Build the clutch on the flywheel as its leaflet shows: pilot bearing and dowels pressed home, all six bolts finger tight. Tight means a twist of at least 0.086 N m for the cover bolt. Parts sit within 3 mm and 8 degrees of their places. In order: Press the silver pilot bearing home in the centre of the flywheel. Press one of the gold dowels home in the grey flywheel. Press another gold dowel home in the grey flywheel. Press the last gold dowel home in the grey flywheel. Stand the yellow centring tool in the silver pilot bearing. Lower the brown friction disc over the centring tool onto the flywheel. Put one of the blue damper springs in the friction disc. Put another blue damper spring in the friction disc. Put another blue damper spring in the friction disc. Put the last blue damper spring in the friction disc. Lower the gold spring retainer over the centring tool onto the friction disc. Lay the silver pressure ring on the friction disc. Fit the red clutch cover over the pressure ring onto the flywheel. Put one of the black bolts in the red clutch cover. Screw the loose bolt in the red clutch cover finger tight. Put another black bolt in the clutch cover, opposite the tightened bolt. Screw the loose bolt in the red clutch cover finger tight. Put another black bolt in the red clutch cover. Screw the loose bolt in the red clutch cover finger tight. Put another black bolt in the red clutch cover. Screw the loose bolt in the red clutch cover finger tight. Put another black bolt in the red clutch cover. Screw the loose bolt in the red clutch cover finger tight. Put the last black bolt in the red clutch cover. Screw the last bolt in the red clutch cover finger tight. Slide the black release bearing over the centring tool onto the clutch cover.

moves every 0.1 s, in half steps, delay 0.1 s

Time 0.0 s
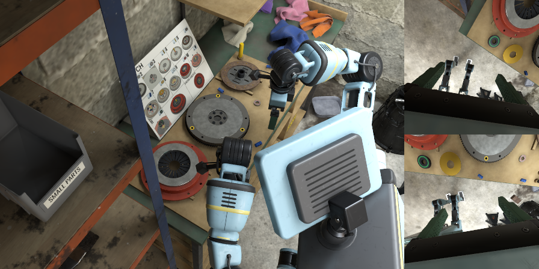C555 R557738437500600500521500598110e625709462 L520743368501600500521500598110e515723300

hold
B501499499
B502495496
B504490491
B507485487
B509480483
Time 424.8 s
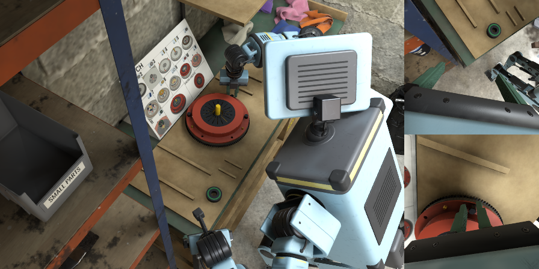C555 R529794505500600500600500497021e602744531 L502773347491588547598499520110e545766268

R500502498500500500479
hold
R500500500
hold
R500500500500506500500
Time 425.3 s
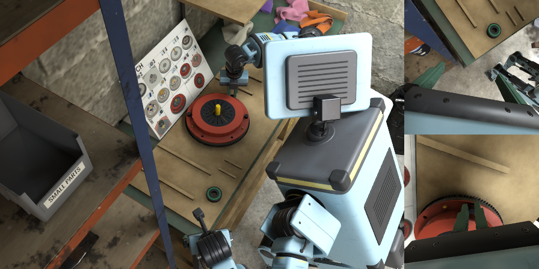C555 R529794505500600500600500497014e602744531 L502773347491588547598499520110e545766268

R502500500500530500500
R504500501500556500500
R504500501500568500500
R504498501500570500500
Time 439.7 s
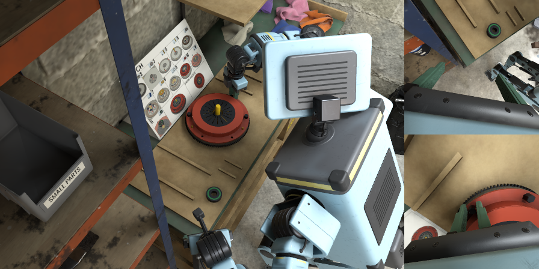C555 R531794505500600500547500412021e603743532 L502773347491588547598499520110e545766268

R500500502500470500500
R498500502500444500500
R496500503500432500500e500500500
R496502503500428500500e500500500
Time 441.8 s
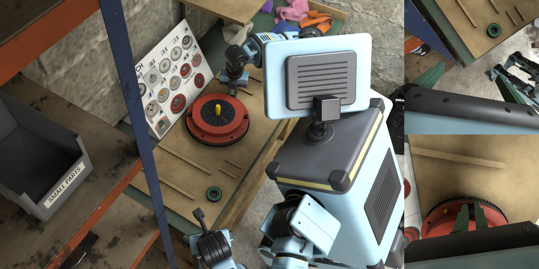C555 R530794505500600500597500476014e602744532 L502773347491588547598499520110e545766269

R504500497500572500500
R504500497500572500500e504488499
R504500497500570500500
R503500495500564500500
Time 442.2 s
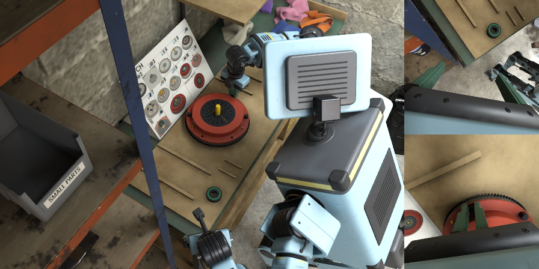C555 R531794505500600500567500426014e603742532 L502773347491588547598499520110e545767269

R502500498500540500500
R502500498500514500515
R500500500500502500507
hold
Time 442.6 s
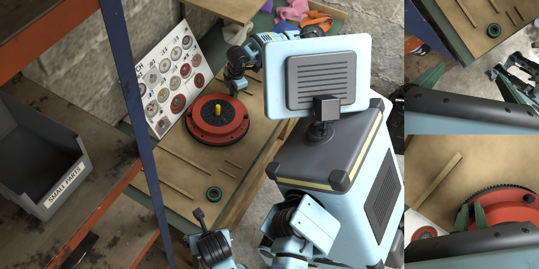C555 R531795505500600500547500412019e603742532 L502773347491588547598499520110e545767269

hold
R500500500500494500500
R500500500500470500500
R498498502500446500500
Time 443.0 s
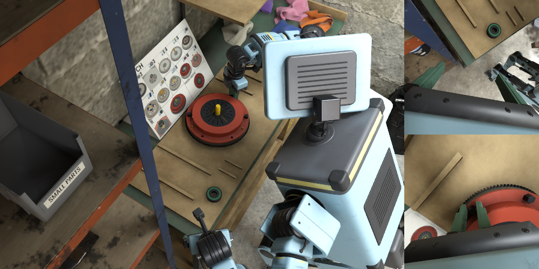C555 R531794505500600500548500413021e603742532 L502773347491588547598499520110e545767269

R496500503500432500500
R496500503500428500500
R496502503500428500500e498498498
R496500503500428500500
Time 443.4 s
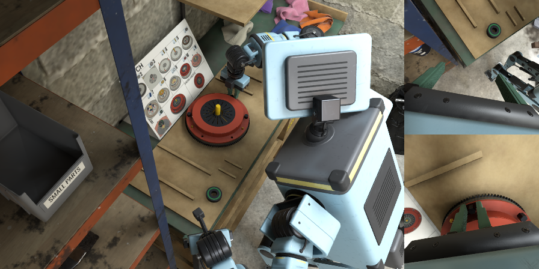C555 R530794505500600500582500443021e603744532 L502773347491588547598499520110e545767269

R496498501500430500500
R496500501500436500500
R496500501500460500500
hold
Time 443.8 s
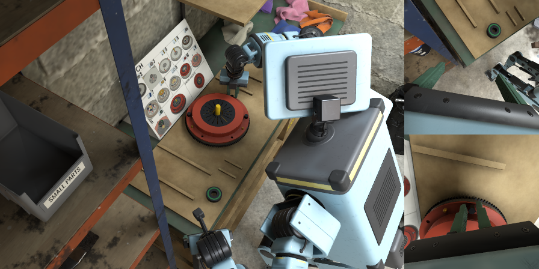C555 R529794505500600500600500491021e602744532 L502773347491588547598499520110e545766269

hold
hold
R500500500500500500479
hold
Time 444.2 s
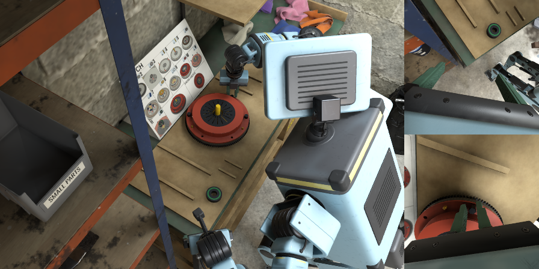C555 R529794505500600500600500497021e602744531 L502773347491588547598499520110e545766269

hold
hold
R502500500500516500500
R504500499500544500500
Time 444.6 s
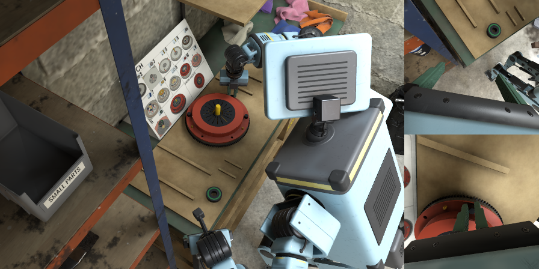C555 R529794505500600500600500496014e602744531 L502773347491588547598499520110e545766269

R504500499500564500500
R506500499500570500500
R506500499500572500500e506490501
R505500497500572500500e504486499
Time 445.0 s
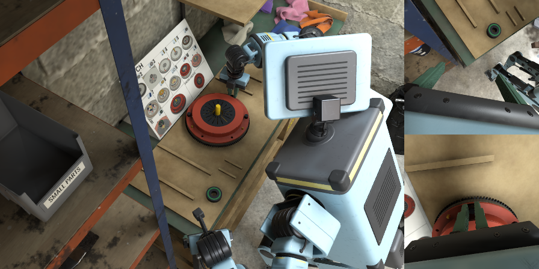C555 R530794505500600500588500452014e603744532 L502773347491588547598499520110e545766269

R504500497500570500500
R504500497500568500500
R504500497500554500500
R502500498500528500500
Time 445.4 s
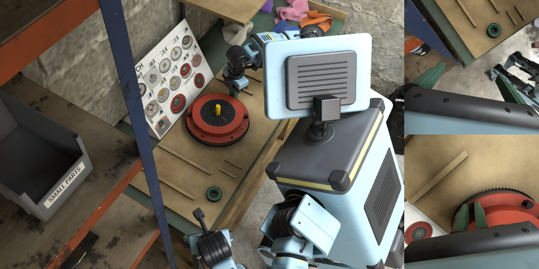C555 R531794505500600500553500415014e603742532 L502773347491588547598499520110e545766268

hold
hold
R502500500500498500515
R502500500500498500507
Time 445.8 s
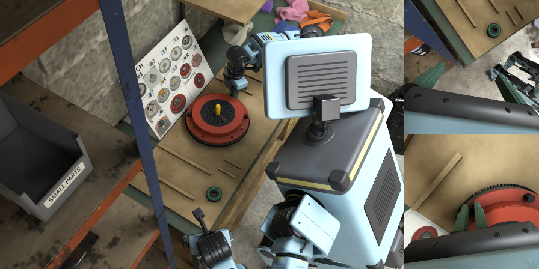C555 R531794505500600500547500412014e603742532 L502773347491588547598499520110e545766269

R500500500500500500500
hold
R498500500500496500500
R498500502500470500500
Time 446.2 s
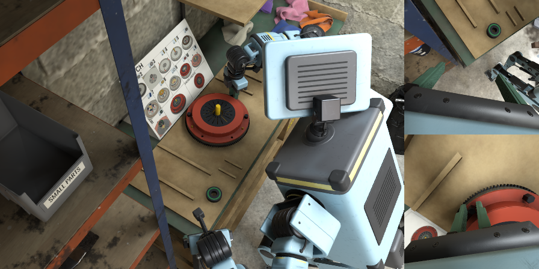C555 R531794505500600500547500412021e603742532 L502773347491588547598499520110e545766269

R499500504500444500500
R499500504500432500500
R496500503500430500500
R495500503500428500500e496500499
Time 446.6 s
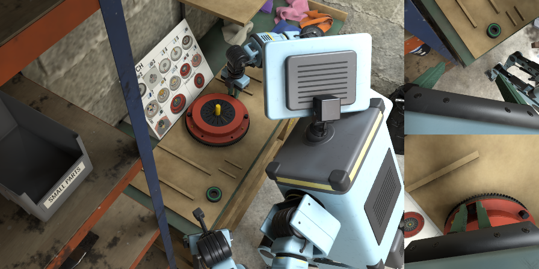C555 R531794505500600500578500437021e603744532 L502773347491588547598499520110e545766268

R494500501500428500500e496498499
R496500501500430500500e496500499
R496500501500436500500
R498498500500460500500
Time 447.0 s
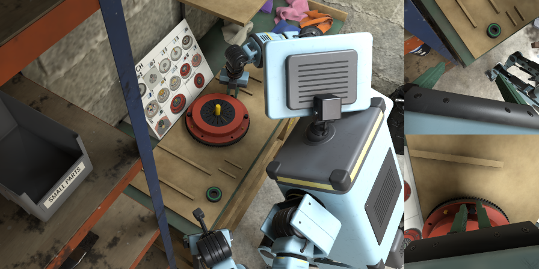C555 R530794505500600500599500485021e602744532 L502773347491588547598499520110e545766268

R500500500500486500500
hold
R500500500500500500500
R500500500500500500479
hold
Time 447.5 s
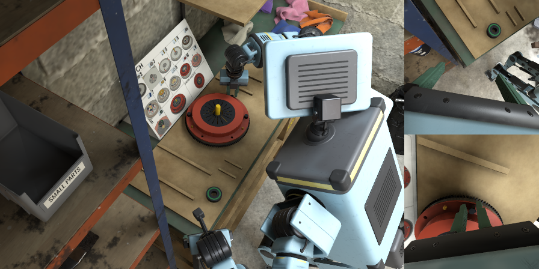C555 R529794505500600500600500497021e602744532 L502773347491588547598499520110e545766268

hold
hold
R500500500500504500500
R502500500500530500500
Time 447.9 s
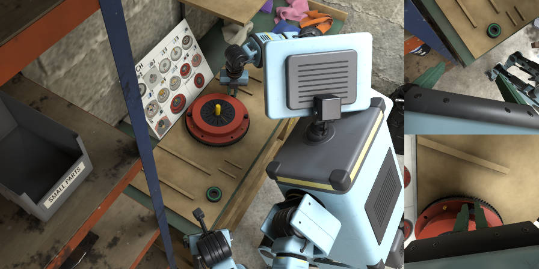C555 R529794505500600500600500496014e602744531 L502773347491588547598499520110e545766268

R504500499500556500500
R504500497500568500500
R504500497500572500500e504492499
R504500497500572500500e504490499
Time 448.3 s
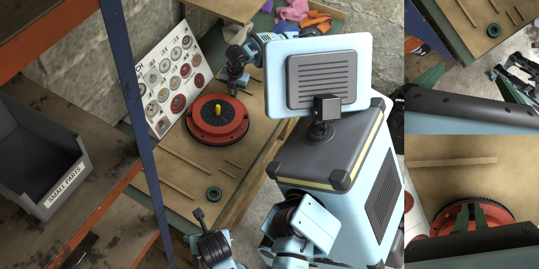C555 R530794505500600500590500457014e603744532 L502773347491588547598499520110e545766268

R504500497500570500500e502492500
R503500495500570500500
R501500496500564500500
R501500496500540500500
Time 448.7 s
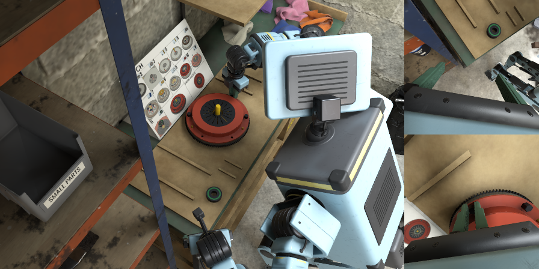C555 R531794505500600500557500418014e603742532 L502773347491588547598499520110e545766268

R500500498500514500514
R500500498500502500507
hold
hold
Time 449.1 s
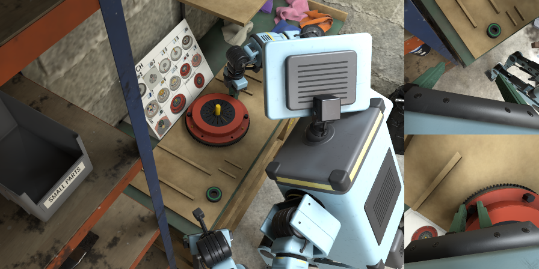C555 R531794504500600500547500412021e603742532 L502773347491588547598499520110e545766268

R500500502500494500500
R498500502500470500500
R499500504500444500500
R497500505500430500500
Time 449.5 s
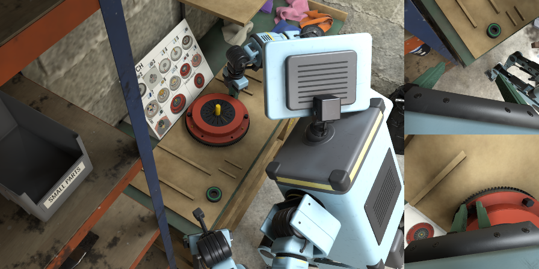C555 R531794505500600500559500420021e603743532 L502773347491588547598499520110e545766268

R496500503500430500500e498500498
R496500501500430500500e496498499
R496500501500428500500e496502499
R496500503500430500500e496504499
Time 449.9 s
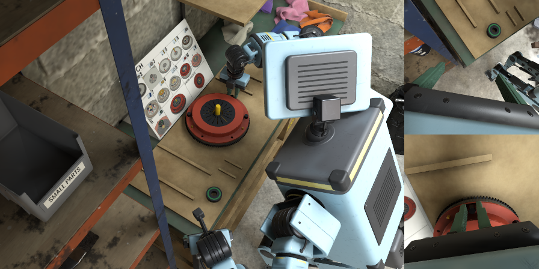C555 R530794505500600500592500460021e603743532 L502773347491588547598499520110e545766268

R496502503500436500500e496504499
R496500501500460500500
hold
R500500500500498500500
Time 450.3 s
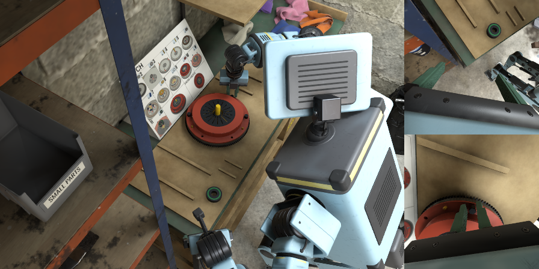C555 R529794505500600500600500497021e602744531 L502773347491588547598499520110e545766268

hold
R500500500500500500479
hold
hold
hold
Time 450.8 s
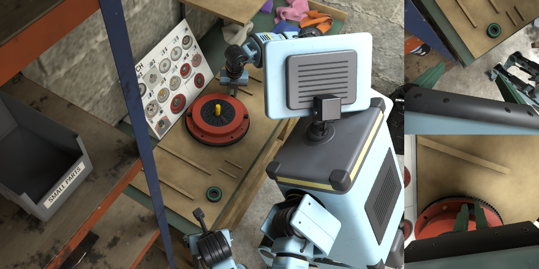C555 R529794505500600500600500497014e602744531 L502773347491588547598499520110e545766268

R502500500500516500500
R502500500500544500500
R504500499500564500500
R504498499500572500500
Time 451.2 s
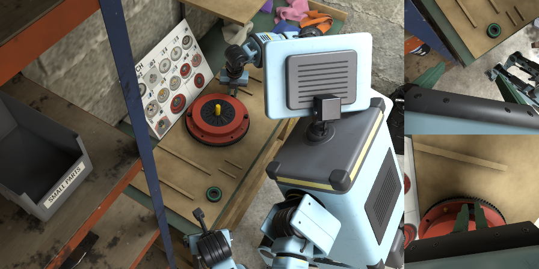C555 R529794505500600500598500483014e602744532 L502773347491588547598499520110e545766268

R504498497500572500500
R504498497500572500500e504490499
R504498497500572500500
R504498497500568500500
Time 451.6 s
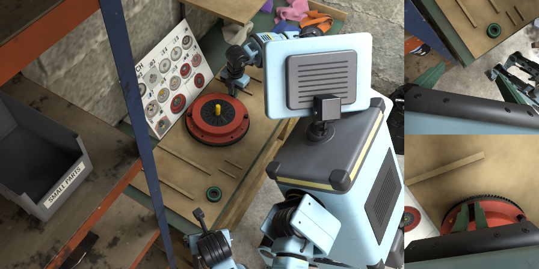C555 R530794505500600500576500435014e603743532 L502773347491588547598499520110e545766268

R502498498500552500500
R502498498500526500500
hold
R500498500
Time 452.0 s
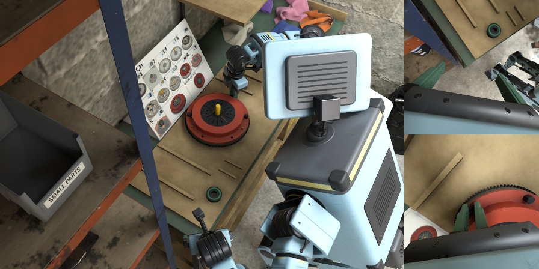C555 R531794505500600500548500412014e603743532 L502773347491588547598499520110e545766269

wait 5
R500496500
hold
hold
R500496500500500500514
R500496500500500500507
hold
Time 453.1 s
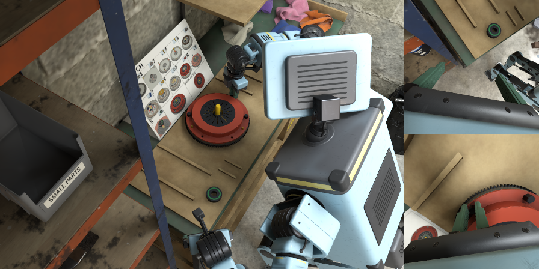C555 R531794505500600500547500412023e603743532 L502773347491588547598499520110e545766269

hold
R500502500500486500500
R498502502500458500500
R498502502500436500500
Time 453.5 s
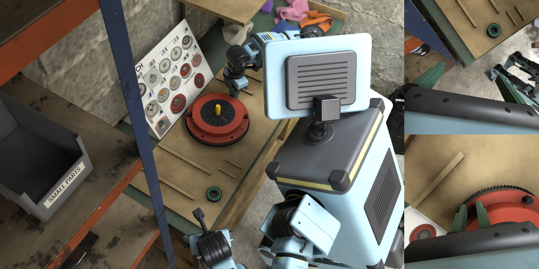C555 R531794505500600500554500416021e603742532 L502773347491588547598499520110e545766269

R496500503500428500500e500500500
R496500503500428500500
R496500503500428500500
R496502501500428500500
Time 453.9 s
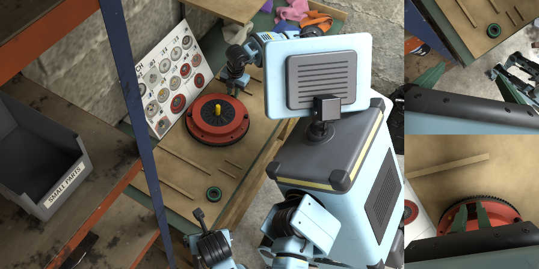C555 R530794505500600500589500454021e603743532 L502773347491588547598499520110e545766268

R494500501500430500500
R496502501500448500500
R500502500500474500500
hold
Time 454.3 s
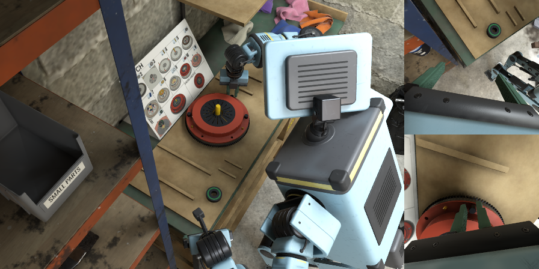C555 R529794505500600500600500496021e602745532 L502773347491588547598499520110e545766268

R500500500
R500500500500500500479
hold
R500500500
hold
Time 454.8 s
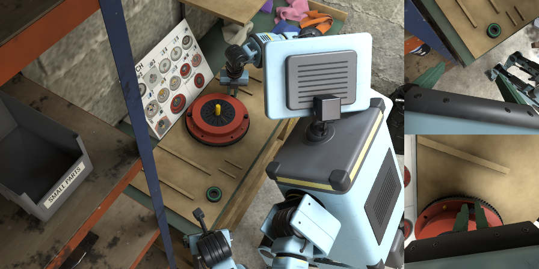C555 R529794505500600500600500497014e602745532 L502773347491588547598499520110e545766268

R500500502500504498500
R502500502500516500500
R502500502500530500500e502492502
R504500499500538500500
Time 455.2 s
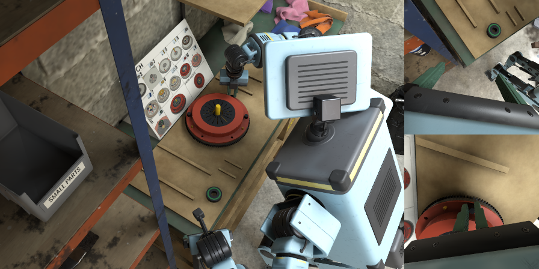C555 R529794505500600500600500492014e602745532 L502773347491588547598499520110e545766268

R504500499500538500500
R504500499500536500500
R504500499500532498500
R504498499500528498500
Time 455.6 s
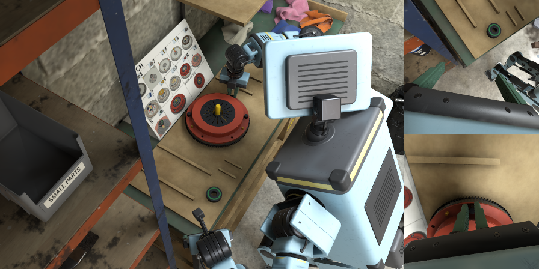C555 R530794505500600500594500467014e603744532 L502773347491588547598499520110e545766268

R504498499500524500500
R502498500500516500500
hold
hold
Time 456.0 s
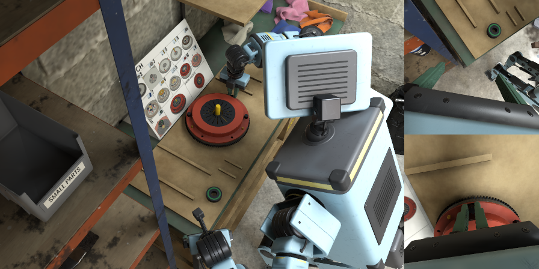C555 R530794505500600500588500453014e603744532 L502773347491588547598499520110e545766268

R502498500500502500514
R502498500500502500506
hold
R500500500
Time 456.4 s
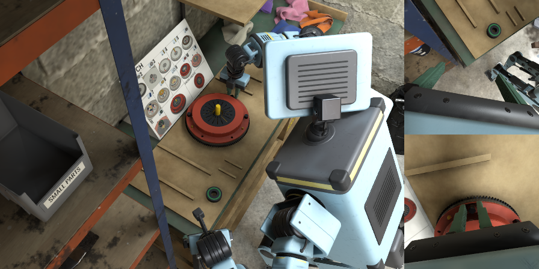C555 R530794505500600500588500452020e603744532 L502773347491588547598499520110e545766268

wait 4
R500502500
hold
hold
hold
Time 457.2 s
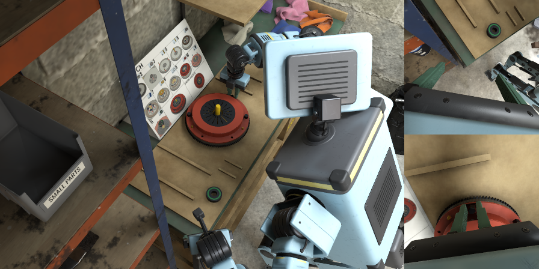C555 R530794505500600500588500452020e603744532 L502773347491588547598499520110e545766268

R500490502500500500503
R505480503500498500504
R524478505500494500500
R545486511500490500500
R566492515500486500500
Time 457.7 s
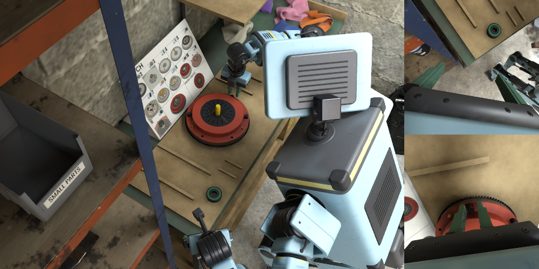C555 R532791506500600500589500453024e605743532 L502773347491588547598499520110e545766268

R579494516500482500500e576500521
R585494517500480500500e581500518
R587496516500480498500e585504515
R589500516500482498500
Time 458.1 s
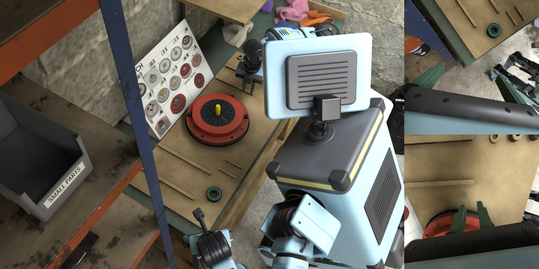C555 R548790509499600500594501465024e620743536 L502773347491588547598499520110e545766268

R589500514500482498500
R590500512500480498500
R590500512500480500500
R588502510500480500500
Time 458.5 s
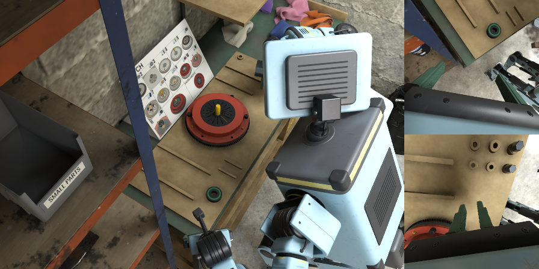C555 R567790512500600500598500479024e639746538 L502773347491588547598499520110e545766268

R584502511500482498500
R574502511500484498500
R562504512500486498500
R543512509
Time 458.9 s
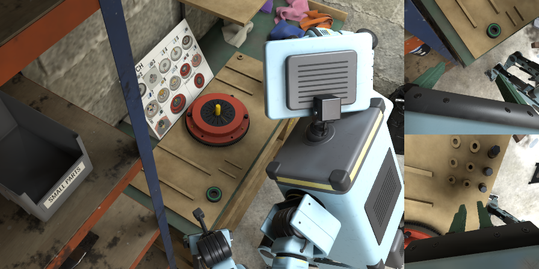C555 R585790514500600500600500492024e659750534 L502773347491588547598499520110e545766268

R528520508500496500500
R516524507
R508522507
R503514504
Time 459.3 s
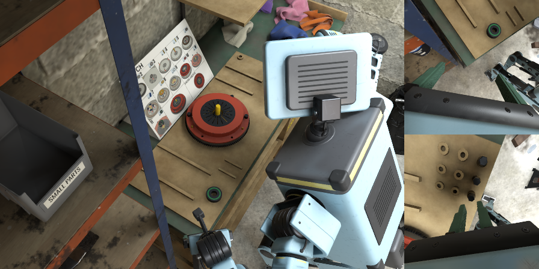C555 R592794516500600500600500496024e667752531 L502773347491588547598499520110e545766268

hold
hold
hold
R498510500
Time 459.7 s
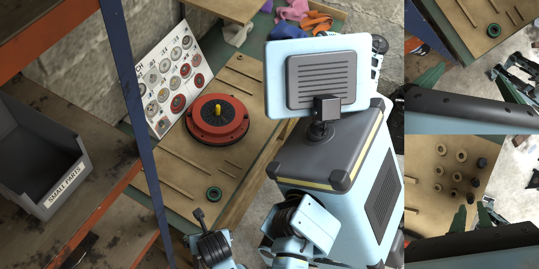C555 R593795516500600500600500496024e668753531 L502773347491588547598499520110e545766268

R498518498
R500522498
R500520500
R500512500
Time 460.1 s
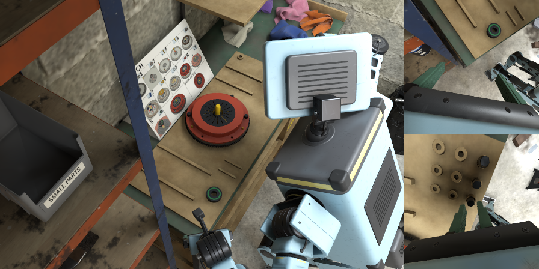C555 R592799516500600500600500496024e668753531 L502773347491588547598499520110e545766268

hold
hold
R500500500500500500476
hold
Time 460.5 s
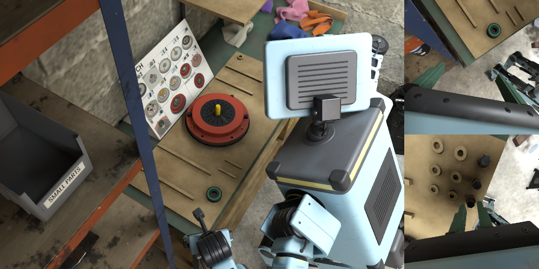C555 R592800516500600500600500496022e668754531 L502773347491588547598499520110e545766268

hold
hold
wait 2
R500488502
R500476500
